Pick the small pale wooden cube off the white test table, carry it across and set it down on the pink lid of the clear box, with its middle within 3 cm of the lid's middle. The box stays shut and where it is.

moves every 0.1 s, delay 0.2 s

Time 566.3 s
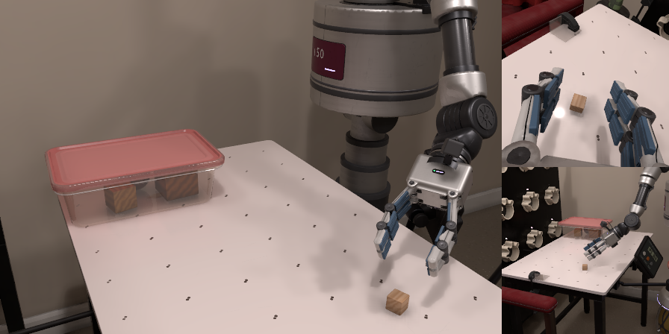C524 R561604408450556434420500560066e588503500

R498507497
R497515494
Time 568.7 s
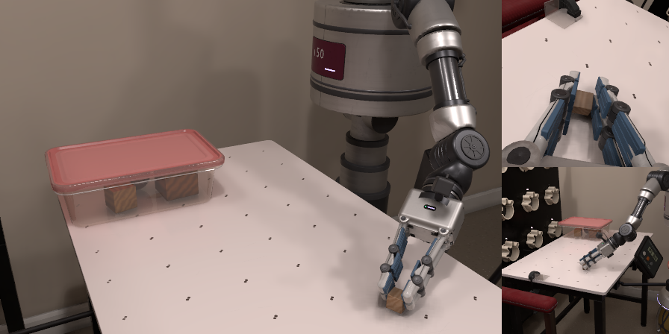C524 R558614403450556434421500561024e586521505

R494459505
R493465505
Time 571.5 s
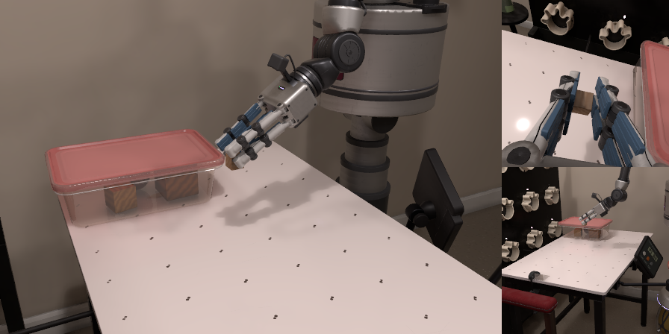C524 R493580455427556461453500588024e552468507

R453501539500511501500
R452502539500511501500
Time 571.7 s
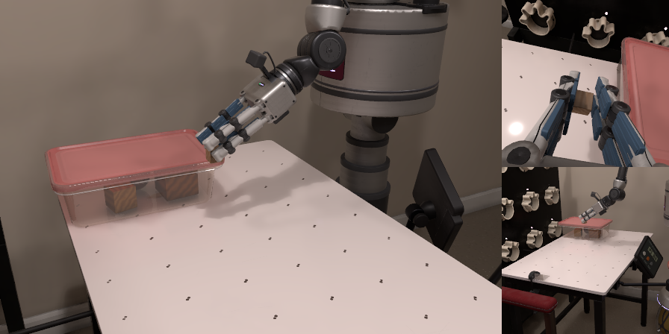C524 R484580462424556467460501592024e546468510

R452502538500510500500
R452503538500509500500
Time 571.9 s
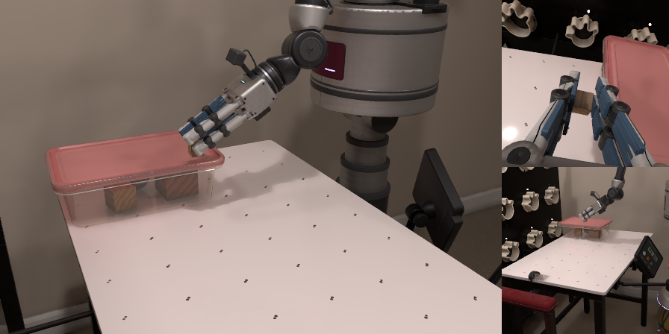C524 R473581471421556474468500595024e538468514

R453505538500507500500
R457508535500505500500
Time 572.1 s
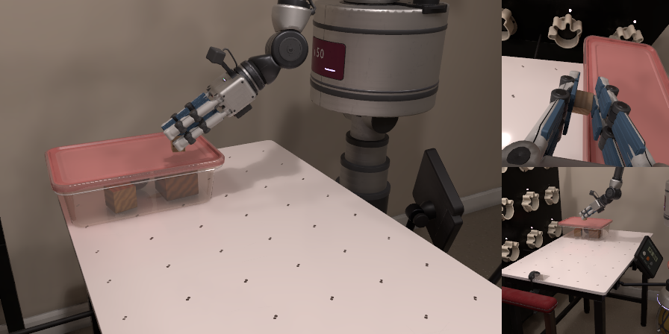C524 R465581477420556477473501596024e535468515

R460509532500504500500
R466510528
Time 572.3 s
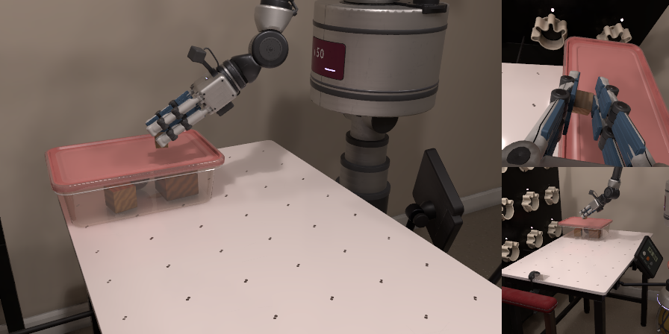C524 R457582484419556481477500597024e529469519

R472513523
R480516517
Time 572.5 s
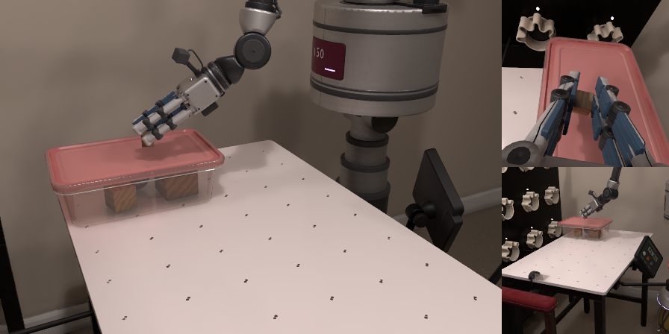C524 R447584491419556483480500598024e521472525

R487517510
R494516505
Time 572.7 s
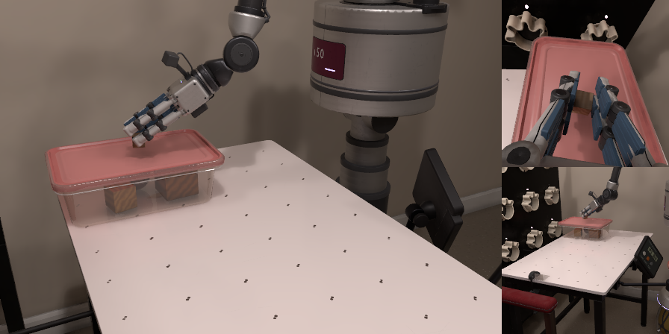C524 R444586494419556483480500598024e519474526

R498512502
R500507501
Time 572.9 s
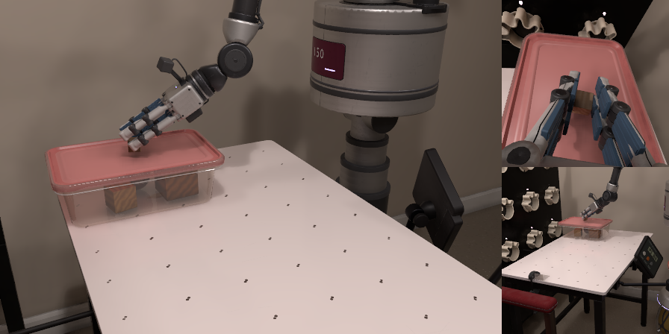C524 R441591496419556483480500598024e516479528

hold
hold
